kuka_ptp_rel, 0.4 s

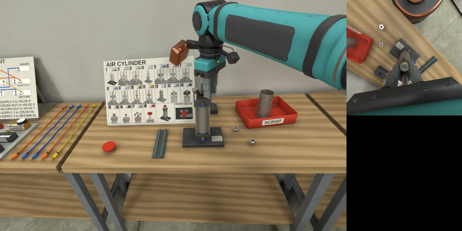R joints -14 -9 96 0 92 -25, 549 119 227, 0 -1 -100, -63 77 -1, 28. Base. Camera -18 317 539, 83 -10 -56, -17 -98 -9

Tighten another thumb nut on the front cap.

PTP_REL {A1 0.25, A2 0.12, A3 -0.10, A4 0.27, A5 -0.01, A6 -26.61}
GRIP(25.1)
